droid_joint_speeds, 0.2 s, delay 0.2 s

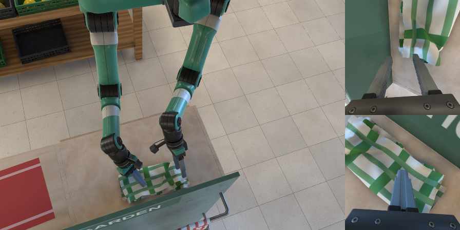R joints 9 16 87 -154 77 -46, 461 -168 1158, 47 36 -81, 61 -79 0, 0. L joints -35 31 79 158 88 -47, 463 -16 1215, 50 10 -86, -84 -17 -51, 44. Torso joints 621. Base. Camera 810 -250 2488, -41 19 -89, 27 96 8

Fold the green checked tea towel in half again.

[0.00, 0.00, 0.00, 0.00, 0.00, 0.00, 0.99, 0.00, 0.08, 0.22, 0.00, 0.27, -0.11, 0.45, 0.000, 0.000, 0.000, 0.00]
